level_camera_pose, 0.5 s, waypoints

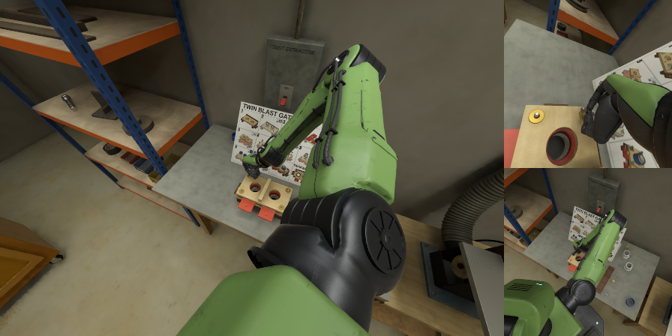R -7 608 444, -2 100 -7, -59 5 81, 2, tips 16 34 106, 19 57 108, 6 45 63, -10 43 56. Base. Head -49 52. Camera 688, 0 78 62, 100 0 0
R498652361498600493441505581002t500500500i500500500m500500500r500500500 B500500500 E500500

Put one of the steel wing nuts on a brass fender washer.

R498652361494600493458503591000t502504498i501495497
